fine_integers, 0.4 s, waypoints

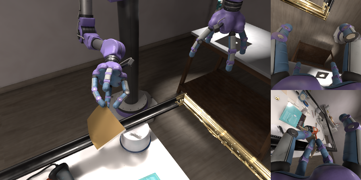R 737 -474 982, 82 -51 -27, -49 -86 14, 25, tips 0 -35 179, 110 0 179, 2 9 178, -13 -1 180. L 761 36 1058, 0 0 -100, -41 -91 0, 195, tips 0 110 179, 110 0 179, 0 -110 179, -110 0 179. Camera 1223 -617 1493, -65 36 -67, 48 87 -1
73671,-47409,98236,21714,-4482,15852,2452,0,-3481,17858,10957,-4,17891,179,931,17842,-1348,-139,18035,76075,3562,105800,-30719,6565,6,19540,0,10978,17881,10987,-2,17877,-2,-10987,17877,-10986,3,17877

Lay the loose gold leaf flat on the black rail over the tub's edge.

71609,-41086,91103,21437,-1346,16506,2300,0,-3525,17927,10934,-12,17901,-1,765,17785,-1012,-5,17880,76076,3571,105801,-30723,6564,0,19540,0,10979,17881,10987,-2,17877,-2,-10987,17877,-10987,2,17877
